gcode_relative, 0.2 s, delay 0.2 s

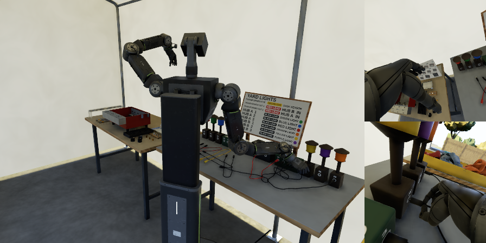R 293 -632 856, 30 -30 -91, -55 -83 9, 0, tips 13 30 90, 16 45 92, 6 38 53, -8 36 47, -18 35 43. L 477 307 1466, 0 0 -100, -100 0 0, 81, tips 13 10 103, 18 -89 104, 3 -90 105, -11 -90 102, -24 -88 86. Base. Camera -1210 -462 1570, 89 37 -28, 38 -92 0

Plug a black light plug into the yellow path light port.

T1 G91 G1 X-7.6 Y3.1 Z-1.1 A0.0 B0.2 C-0.2 S0.2
